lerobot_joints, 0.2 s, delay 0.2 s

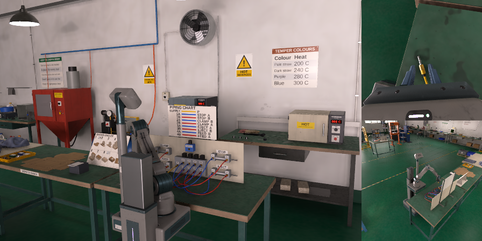R joints -66 35 -16 106 62 38 -103, 321 507 860, -15 47 -87, 95 30 0, 33. Torso joints 455. Base. Camera -1289 -938 1625, 85 50 -16, 50 -86 -3
{"j1.pos": -66.0, "j2.pos": 35.2, "j3.pos": -16.1, "j4.pos": 105.9, "j5.pos": 61.6, "j6.pos": 37.9, "j7.pos": -103.2, "grip.pos": 30, "t1.pos": 455.2, "forward.pos": 0.0, "left.pos": 0.0, "turn_left.pos": 0.0}

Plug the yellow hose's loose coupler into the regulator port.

{"j1.pos": -64.4, "j2.pos": 36.8, "j3.pos": -14.3, "j4.pos": 106.5, "j5.pos": 63.6, "j6.pos": 36.6, "j7.pos": -106.6, "grip.pos": 30, "t1.pos": 455.2, "forward.pos": -0.2, "left.pos": 0.0, "turn_left.pos": 0.0}
